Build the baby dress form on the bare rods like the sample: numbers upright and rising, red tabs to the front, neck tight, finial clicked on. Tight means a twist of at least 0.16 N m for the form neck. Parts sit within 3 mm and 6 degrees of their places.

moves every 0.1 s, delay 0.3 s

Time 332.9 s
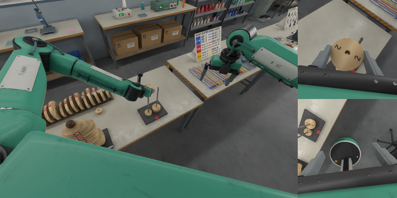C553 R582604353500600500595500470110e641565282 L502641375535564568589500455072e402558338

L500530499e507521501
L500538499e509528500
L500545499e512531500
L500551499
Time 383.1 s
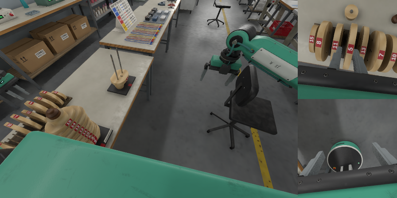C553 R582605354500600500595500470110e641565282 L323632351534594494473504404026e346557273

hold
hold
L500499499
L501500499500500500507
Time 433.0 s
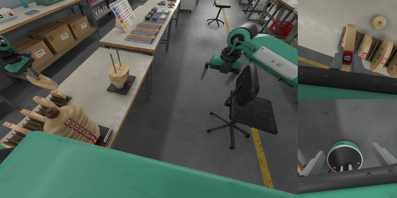C553 R582603354500600500595500470110e641565282 L345614375510599513487514402020e346555274

L543472504512489509500
L544473504512488509500
L546474503512488508500
L546477503512488507500
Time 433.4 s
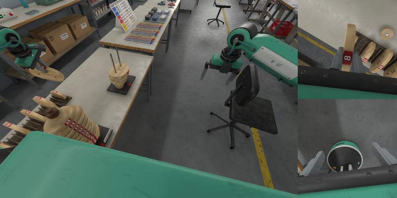C553 R582603354500600500595500470110e641565282 L362602377491595530499530405020e345557269

L547479503513488507500e510482528
L548481503514488507500e513478533
L549483503514488506500
L549486504514488505500
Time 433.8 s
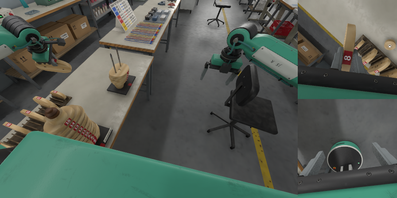C553 R582603354500600500595500470110e641565282 L381592379474587543511547412020e346554276

L549488506514488505500
L548490509514489506500
L546493512514489507500e542478554
L546496516515490507500e548481554
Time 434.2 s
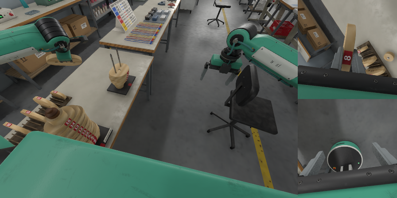C553 R582604354500600500595500470110e641565282 L401586380458574553520564426020e353545291

L544498519516491507500
L541501522516492508500
L540504525515493509500e562493545
L538506529515493509500e567492541
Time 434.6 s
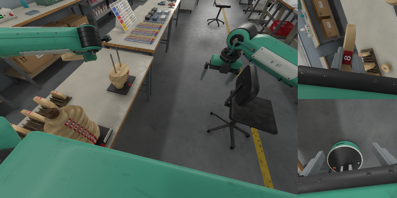C553 R582604354500600500595500470110e641565282 L421583386443557558524580445020e369536313

L537507532516493510500e568498536
L535510534515494510500e571503531
L533512536515495510500e570510526
L529511535514496510500
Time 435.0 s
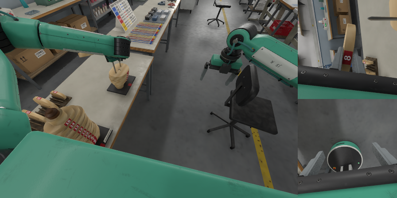C553 R582604354500600500595500470110e641565282 L438586397430536561519593467020e394533331

L523512531512496509500
L517510525509497507500
L511507518506498505500
L505503511504499503500
